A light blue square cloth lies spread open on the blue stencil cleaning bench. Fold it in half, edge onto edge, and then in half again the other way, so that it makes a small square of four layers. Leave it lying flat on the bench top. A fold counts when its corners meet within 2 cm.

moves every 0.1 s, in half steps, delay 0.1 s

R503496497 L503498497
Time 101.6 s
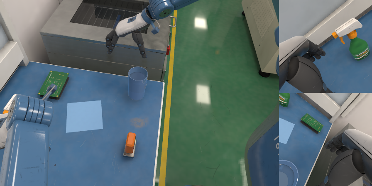C551 R497667446499600500401499515137t521485675i530648677m506649678r482650673l460647646e629564461 L416668330501600501599499485137t521515675i530352677m506351678r482350673l460353646e479602215

R502492499 L502494499
R502482499e495500503 L502482499e500488508
R502466499e495484503 L501466498e500472508
R503452497e495472503 L501452496e500460508
R503444497e497468503 L503446497e500456508
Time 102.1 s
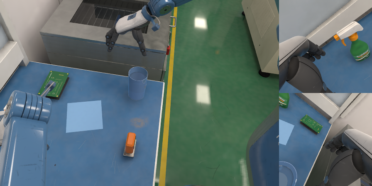C551 R497661446499600500401499515137t521485675i530648677m506649678r482650673l460647646e630558461 L416663330501600500599499485137t521515675i530352677m506351678r482350673l460353646e479596214

R501444496e495468503 L503444497e500454508
R501450498e495470503 L502450499e500456508
R502460499e495476505 L502460499e500462508
R502458499e495474503 L502460499e500462508
R503458497e495476503 L502460499e500464508
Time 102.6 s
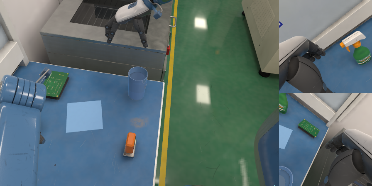C551 R497649446499600500401499515137t521485675i530648677m506649678r482650673l460647646e630546461 L416651330501600500599499485137t521515675i530352677m506351678r482350673l460353646e478585214

R503460497e495478503 L503460497e500466508
R503462497e495482505 L503462497e500468508
R503460497e495480505 L501460496e500466508
R503460497e495478505 L501460498e499464510
R503466497e493480504 L502466499e501468511
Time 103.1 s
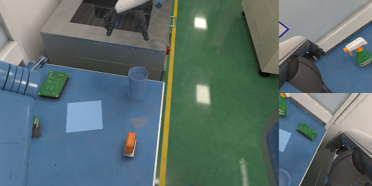C551 R497639446499600500401499515137t521485675i530648677m506649678r482650673l460647646e630537461 L416641330501600500599499485137t521515675i530352677m506351678r482350673l460353646e478575214

R502480499e492492506 L503480497e502478509
hold
hold
hold
R501494496
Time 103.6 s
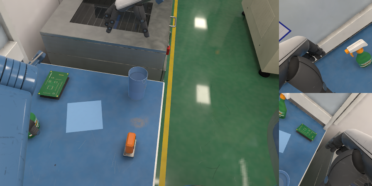C551 R497637447500600500401500515137t521485675i530648677m506649678r482650673l460647646e629534462 L416639330501600500599499485137t521515675i530352677m506351678r482350673l460353646e479572214

hold
Ri499500500m500497500
Ri497500500m500473498r500485502l500497502 L502496499
Ri494500500m501437479r501441491l502469509 L502496499
Ri493500499m502423446r502416458l509424494
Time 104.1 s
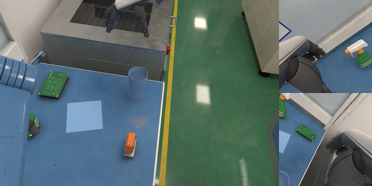C551 R497637446499600500401499515128t521485675i527648677m506618674r482628674l461639650e629534462 L416638330501600500599499485137t521515675i530352677m506351678r482350673l460353646e479572215

Rm503443439r503428424l511413455
Rm502476455r501466433l506444432
Rm501495482r501493464l502483451
Rm500498491r501500491l501500480
Ri499501500m500500494r501501497l501501493
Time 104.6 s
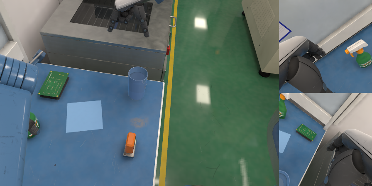C551 R497637446499600500401499515097t521484675i522643678m508562610r485556596l469554590e629534462 L416638330501600500599499485137t521515675i530352677m506351678r482350673l460353646e479572215

R494502486500498500500t500503501i499498500l501501494
R478512467500496500500t500507501i500494500
R463522446500494500500t500510501i500491500l500501499
R453528435502492501500t500511501i500491500
R449532428502490501500t500510500i500490500
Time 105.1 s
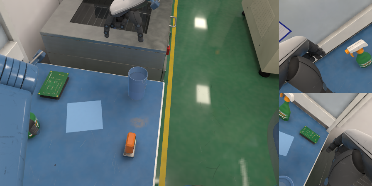C551 R490641437500600500401500511082t522495677i521634678m509562606r486557594l469555585e624551464 L416638330501600500599499485137t521515675i530352677m506351678r482350673l460353646e479572215

R448536426500490500500t500511500i500490500e450670493
R446538425500488500500t500511500i500489500e441664482
R446544423500488500500t500511500i500489500e435652472
R441544422501488502500t500511500i500495500e428630466
R443550420501488502500t500509500i500496500
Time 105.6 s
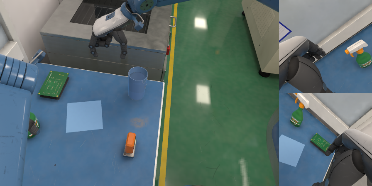C551 R475653419500600500400500501058t522511677i521618678m509562606r486557594l469555585e610588459 L416638330501600500599499485137t521515675i530352677m506351678r482350673l460353646e479572215

R445552423501488502500t500505500i500493500m500500498r500500499l501500499
R447558427501488502500t500499500i500498500m500500499r500499500l501500500
R452564433499488502500t500501500
R458570441499490502500m500500501r500500501e448584446
R464576449501494502500
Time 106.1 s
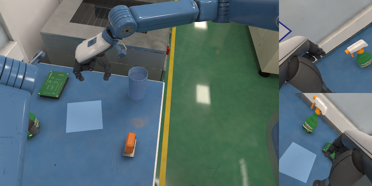C551 R461669401501600500401501490052t522516677i521616678m509562605r486557594l470555585e594611448 L416638330501600500599499485137t521515675i530352677m506351678r482350673l460353646e479572215

R469582454501496502500
R472584459501496502500
R475586462499496502500
R478584467501496502500
R482566474501496502500
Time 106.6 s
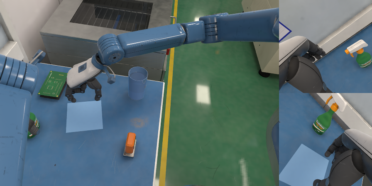C551 R453691390501600500401501486051t522517677i521616678m509562606r486557594l470555585e586625436 L416638330501600500599499485137t521515675i530352677m506351678r482350673l460353646e479572215

R488546482
R496520493
R503506497
hold
hold
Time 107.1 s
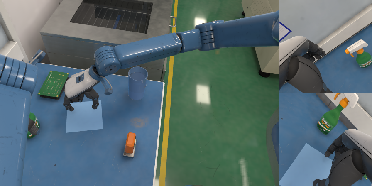C551 R451697388500600500401500485051t522517677i521616678m509562606r486557594l470555585e584628433 L416638330501600500599499485137t521515675i530352677m506351678r482350673l460353646e479572215

hold
hold
R501496496
R503494497
R503494497
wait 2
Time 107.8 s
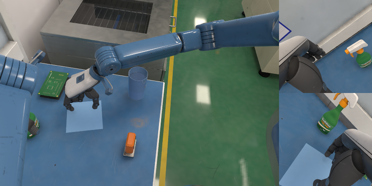C551 R451697388500600500401500485051t522517677i521616678m509562606r486557594l470555585e584628433 L416638330501600500599499485137t521515675i530352677m506351678r482350673l460353646e479572215

R497518495
R492538492
R492548490500498500500
R494540490
R497530495
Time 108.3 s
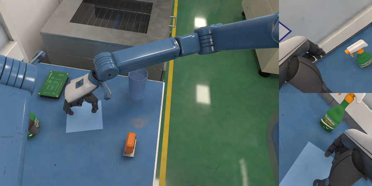C551 R449706387501600500401501484051t522517677i521616678m509562606r486557594l470555585e583632429 L416638330501600500599499485137t521515675i530352677m506351678r482350673l460353646e479572215

R501520498
R501516498
R503516497
hold
R504514499i500502500
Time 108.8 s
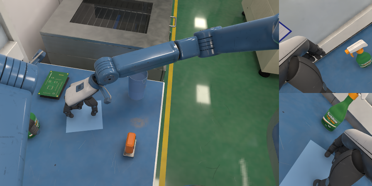C551 R448709386499600500401499484050t521517677i521615678m509562606r486557594l470555585e583633428 L416638330501600500599499485137t521515675i530352677m506351678r482350673l460353646e479572215

hold
Ri500502500
R509512498501502498500i500503501
R527506499501506498500
R550502499501512498500i500503501
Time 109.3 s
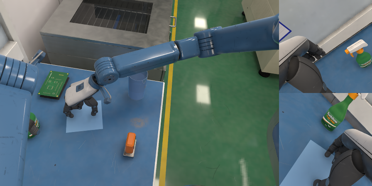C551 R450709386499600500401499485052t521517677i521619678m509562606r486557594l470555585e584633428 L416639330501600500599499485137t521515675i530352677m506351678r482350673l460353646e479572215

R566502500501516498500
R573502497501518498500t500504500i500497500m500500499r500500499l500500499
R573502497502520499500t501510499i501492499m500500496r500500496l500501497
R571502497501520496500t501515499i501486499m500499495l501500496
R571502499501518496500t500494500i500500499m500500501r500500501l500500501
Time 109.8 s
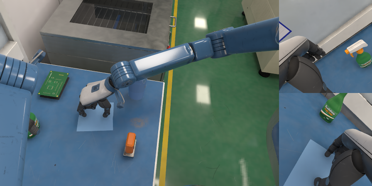C551 R467709386499600500400499502039t522527676i522612678m509562602r486557591l470556582e600635430 L416638330501600500599499485137t521515675i530352677m506351678r482350673l460353646e479572215

R571500499501516498500i499505500
R571502497501514498500i499508500m500500504e548498507
R572500495501512498500e546494506
R572500493502510499500t499497500l501500500e546492506
R575500490502506499500t500498500i501499500
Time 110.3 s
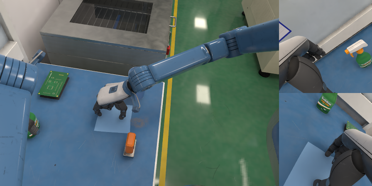C551 R484709386499600500401499514052t521517676i521617678m509562606r486557594l469556585e615634433 L416638330501600500599499485137t521515675i530352677m506351678r482350673l460353646e479572215

R574500487
R574500487i500499500
R574500489t500500501
R574500487t500501500
R574500487
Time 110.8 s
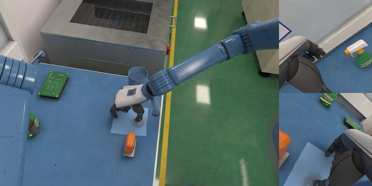C551 R503709383499600500401499515052t521516677i521616678m509562606r486557594l470556585e629629436 L416638330501600500599499485137t521515675i530352677m506351678r482350673l460353646e479572215

R574502487
R574500489
R574500487e538472513
R566500487
R552500491501500498500
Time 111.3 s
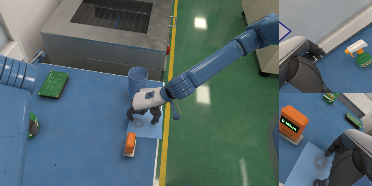C551 R520709380499600500401499515051t521517676i521616678m509562606r486557594l470556585e642622438 L416638330501600500599499485137t521515675i530352677m506351678r482350673l460353646e479572215

R531500494
hold
hold
Ri501499501
hold
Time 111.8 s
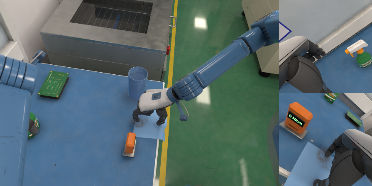C551 R524709380499600500401499515051t521517676i521616678m509562606r486557594l470556585e644620439 L416638330501600500599499485137t521515675i530352677m506351678r482350673l460353646e479572215

hold
hold
hold
R507480496501500504500i500499500
R518462497501500511500t500502500
R542472497503498519500i500499499e535452518
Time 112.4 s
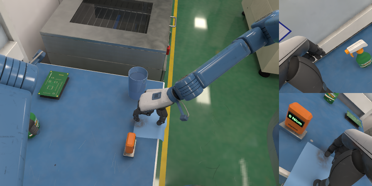C551 R525707380497600500401496515051t521517676i522616679m509562606r486557594l470556585e647618439 L416639330501600500599499485137t521515675i530352677m506351678r482350673l460353646e479572215

R568496496504498524500t500509500i500492499m500500497r500500498l500500498e546440521
R577512492505496528500t500502500i500498500m501500500r500500501l500499500e559450506
R568516487504494530500m500500501r500500501l500500501e577480476
R555520488504494532500t500505500i500495500m500501500r500500499l501500500e595506447
R542524491504496532500t500500501i500499500m500500501r499500500l501500500e601524426
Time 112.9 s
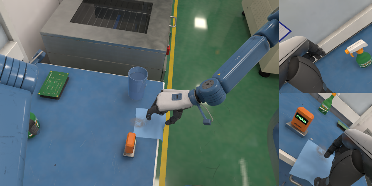C551 R538706379473596503404473511045t521521676i522613678m509562606r486557594l470555585e665609437 L416638330501600500599499485137t521515675i530352677m506351678r482350673l460353646e479572215

R531526494504496530500t500503500i500496500r499500500e597534411
R520522495502496521500t500506499i500494499m500499500r500501500
R513514497501498511500t501515498i501485498m500500496r500501496l500501497
Rt500501500i500499500m500501500r501500500l500501500
R501498498i500505501m500500501l500500501
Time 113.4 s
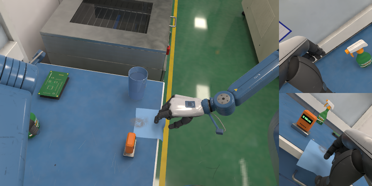C551 R543711378456590504411456507027t522533676i522600677m509561603r486558592l470556583e681614423 L416638330501600501599499485137t521515675i530352677m506351678r482350673l460353646e479572215

Ri499508501
Rm500500501
R502500499500500506500
R504508499502500517500
R506514500502500523500e534532437
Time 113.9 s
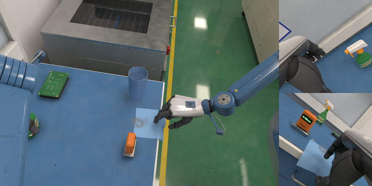C551 R543711378453588504412453507037t521526677i521607678m509562606r486557594l470555585e684616417 L416638330501600500599499485137t521515675i530352677m506351678r482350673l460353646e479572215

R504518499503500528500t500497500i500502500e507528467
R498518499504500532500e472526503
R490518499503500534500i500502500e453530518 L500500500
R481512501502500530500t500497500i500502500
R475506501500500521500t500499500
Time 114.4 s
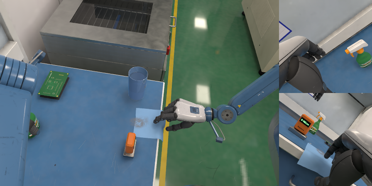C551 R541715378432573506428431506041t522524677i521609678m509562606r486557594l470555585e679623415 L416638330501600500599499485137t521515675i530352677m506351678r482350673l460353646e479572215

R475500501
R481494501t500503500i500499500
R492490500501500498500t500506500i500496500m500500497r499500498l500500498
R502490499501500496500t500504500i500498500m499500500r499500500l501500500
R507488498500500494500t500502500
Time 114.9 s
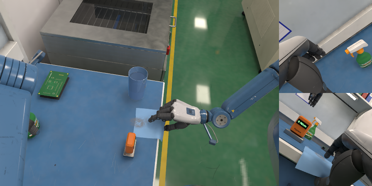C551 R536715379428569506432427506040t522524677i521608678m509562604r486557593l469555584e677625416 L416638329501600500599499485137t521515675i530352677m506351678r482350673l460353646e479572215

R509488498t500505500i500497500m500500499r500500499l501500499
R511488497i500496500m501500496r500501496l500501497
R513490497m501500495r500500496l500500496
R511490497i500499500m500500502r500500502l500500502
R509490496t500504500i500497500
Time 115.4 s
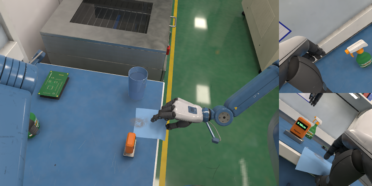C551 R538712379429571506430429506032t522530677i521604678m509562601r486557590l470556581e679622417 L416638330501600500599499485137t521515675i530352677m506351678r482350673l460353646e479572215

R509490498t500505500i500495500
R507490498i500492500
R507492498t500504500i500495500
R507494498t500504500i500495500
R507496498t500504500i500495500
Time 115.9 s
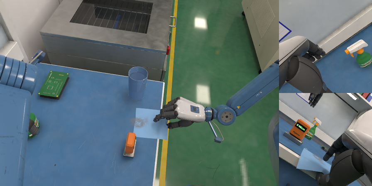C551 R540710379429571506430429506024t522535677i522598678m509562605r486557594l470556585e680620417 L416638330501600500599499485137t521515675i530352677m506351678r482350673l460353646e479572215

R505494497t500504500
R505494497t500505500i500495500
Rt500505500i500495500
Rt499501500i499498500
R502498499t500504499i500496499m500500499r500500499l501500499
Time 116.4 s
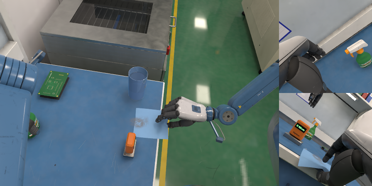C551 R541710378429571506430429506013t522542677i522591678m509562605r486557594l470556585e681619417 L416638330501600500599499485137t521515675i530352677m506351678r482350673l460353646e479572215

Rt500501500i500498500m500500501r500500501l501500500
R504498499t500504500i500495500
Rt500499500i499500500m500500501r500500501
Rt500504499i500496499m500500498r500500497l500500498
Rt499502500i500499500m499500500r500500499l500499500
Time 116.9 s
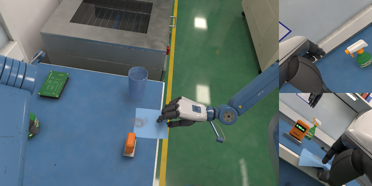C551 R541710379429570506430429506009t522544677i522588678m509562606r486557594l470556585e681619418 L416638330501600500599499485137t521515675i530352677m506351678r482350673l460353646e479572215

Rt500503500i501497500m500500499r500500499l500500499
Rt500502500i500498500m500500497r500501498l500501498
Rt500500501i499500500m500500501r500500501l500500501
R503496497t500499500
R505496497t500503499i500498499m500500501r500500501l501500501
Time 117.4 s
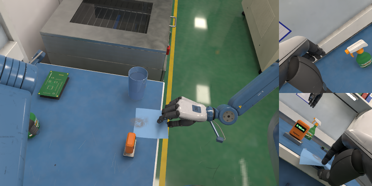C551 R541710379429570506430429506005t521547677i522585678m509562604r486557592l469555583e681619418 L416638330501600500599499485137t521515675i530352677m506351678r482350673l460353646e479572215

R505498497t500502500i500499500m500500501r500500501l501500500
R505498497t500504500i501496500
R505498497i500498501
R504498499t500504500i500496500
Rt500504500i500496500
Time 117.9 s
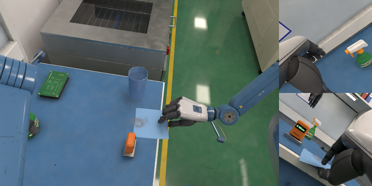C551 R542710378429570506430429506000t522551676i523582678m509561606r486557594l470555584e681619418 L416638330501600500599499485137t521515675i530352677m506351678r482350673l460353646e479572215

R502496499501500498500t500504500i501495500
R494482500499500487500t500504500i501496500
R487466503499500475500t500504500i501495500e528484487
R484464500499500473500t499504500i500495500e537490471
R486468496498500477500t499505500i500495500e526498474
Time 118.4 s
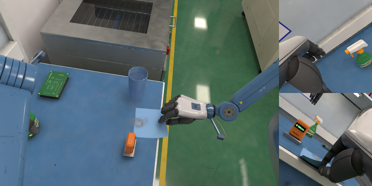C551 R540706379438578505422438507000t522555677i523577679m509561606r486557594l470555584e686616415 L416639330501600500599499485137t521515675i530352677m506351678r482350673l460353646e479572215

R486472498498500479500t500506499i501493498e494492513
R482476499498500479500t500508499e451480565
R479480500499500475500t500506498i501492498m500500499r500500499e416468603
R479484500498500470500m500500496r500501496l500501497e395462610
R477484500499500466500t500506498i501491498m500499495r500500496l501500496e382460606
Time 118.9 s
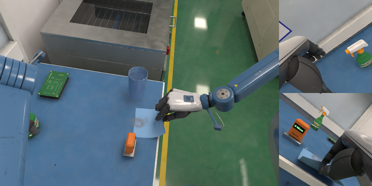C551 R536701379456590504411456508000t521556678i523576679m509561605r486557593l470555584e673610431 L416638330501600500599499485137t521515675i530352677m506351678r482350673l460353646e479572215

R475482499497500464500m500500495r500500496l501500496e377462595
R475484501498500462500t501508498m500500496r500501496l500501497e387474573
R475486501496500462500i501493498m500501497e404490548
R473488499496500462500m500501497l500501498e416508527
R473490501496500462500r499501499e424524512
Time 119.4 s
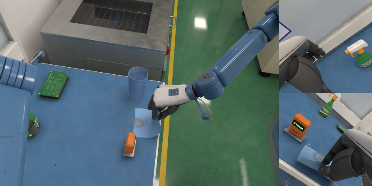C551 R531699380487599501401487509000t521555678i523575679m509562598r486558587l470557579e648606446 L416638329501600500599499485137t521515675i530352677m506351678r482350673l460353646e479572215

R471492500496498462500e430538499
R471496498496498462500e430550489
R469498498495500464500e425552486
R469500498495500464500
R469502498495500464500
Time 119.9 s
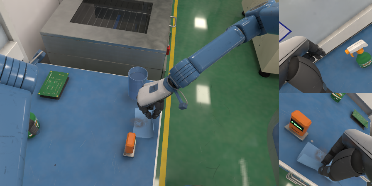C551 R525698380520598499402520508000t521555678i523575679m509562597r486558586l469557578e630617445 L416638330501600500599499485137t521515675i530352677m506351678r482350673l460353646e479572215

R469504500497500464500
R467508499497500464500
R465512499497500464500
R460520502497500464500
R456528500497500464500
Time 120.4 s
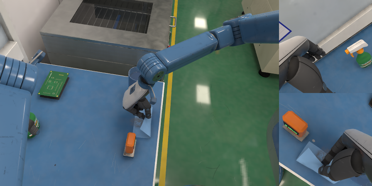C551 R518701381551586496415552507000t521555678i523575679m509562597r486558586l469557578e607629437 L416638330501600500599499485137t521515675i530352677m506351678r482350673l460353646e479572215

R459532499499500473500
R467532499500500484500
R484520500500500492500
R496506499
hold
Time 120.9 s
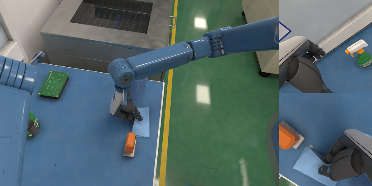C551 R510707381567574494427568506000t521555678i523575679m509562597r486558586l469557578e594634430 L415639330501600500599499485137t521515675i530352677m506351678r482350673l460353646e479572215

hold
hold
hold
R501500498
hold
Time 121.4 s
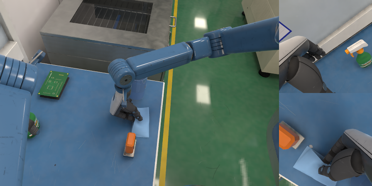C551 R511707381567574495426567506000t521555678i523575679m509562597r486558586l469557578e594634430 L416638330501600500599499485137t521515675i530352677m506351678r482350673l460353646e479572215

hold
hold
R502490499501500504500t501506498i501495499m500500501
R502484499502500507500t500495499i499507501m500500503r500499502l501500502
R498482499t500482499i498520500m500499507r500498505l500500504
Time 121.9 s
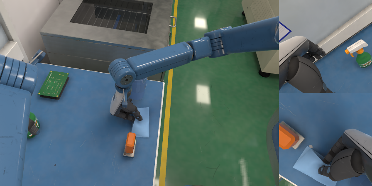C551 R511706381565576495424565506000t521554678i524574679m509562598r486558587l470557578e596634431 L416638330501600500599499485137t521515675i530352677m506351678r482350673l460353646e479572215

R493486502501500504500t501481499i498528501m500500508r500499507
R489488503501500504500t500482499i498522499r500499504
R487490503500500508500i499512499m500500502r500500503l500500502
R487488503501500513500i500503499
R489486503502500517500i500501499
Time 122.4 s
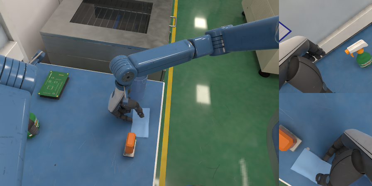C551 R507704382560580495420560507028t521533676i521601679m509562606r486557594l469557583e596633432 L416639330501600500599499485137t521515675i530352677m506351678r482350673l460353646e479572215

R489480501501502525500l501499501
R492476500504504530500
R505476497508518525500l501499501
R515476492510536515500
R524474490513552512500
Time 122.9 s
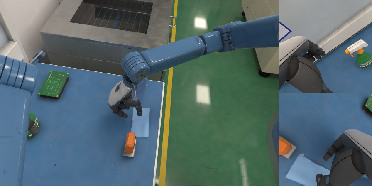C551 R506699382542591494412542520029t521532676i522601678m509562605r486557594l470556584e606631435 L416638330501600500599499485137t521515675i530352677m506351678r482350673l460353646e479572215

R528470487517562513500
R530474488519566514500
R529480485519568514500
R527490487520568512500
R525496486520566512500
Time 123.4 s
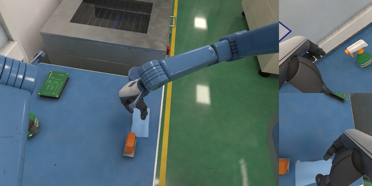C551 R511694379522597487435524572029t521532676i522601678m509562605r486557594l470556584e613640426 L416638330501600500599499485137t521515675i530352677m506351678r482350673l460353646e479572215

R522502487518558509500
R518502486516550509500e486542446
R514504485514544508500e456504494
R503500482509530505500e420454551
R500500492506518502500e400418585
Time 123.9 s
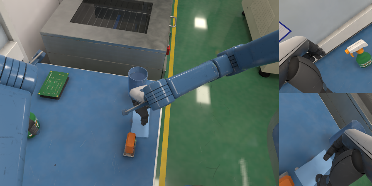C551 R514695376507599492470510595029t521532676i522601678m509562605r486557594l470556584e607644422 L416638329501600500599499485137t521515675i530352677m506351678r482350673l460353646e479572215

R507500504504514499500e407408582
R512500508502512499500e430428558
R510498503502512499500e445450533
R507498498502512499500e451462520
R505498495502512499500e450462517
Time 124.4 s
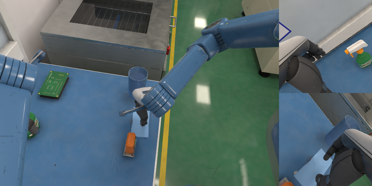C551 R515695377505600495482506598029t521532676i522601678m509562605r486557594l470556584e591628435 L416638330501600500599499485137t521515675i530352677m506351678r482350673l460353646e479572215

R505498497502512501500e450460517
R504498499502512501500e450462515
R504498499502510501500e454466510
R505498497504510501500e455470506
R505498495504516501500e443464503
